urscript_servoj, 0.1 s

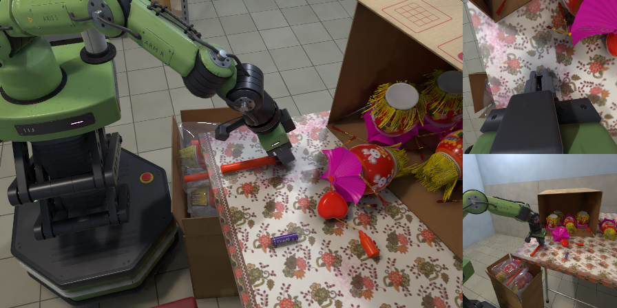R joints -52 63 -9 59 -29 34 -19, 345 517 21, 0 42 -91, 100 0 0, 13. Torso joints 90. Camera 881 268 704, -63 15 -76, 24 97 0
servoj([-0.9146, 1.0992, -0.1516, 1.0358, -0.5083, 0.5953, -0.3282])
rq_move(220)
set_torso([0.090])

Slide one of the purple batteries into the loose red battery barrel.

servoj([-0.9146, 1.1014, -0.1506, 1.0332, -0.5079, 0.5969, -0.3274])
rq_move(163)
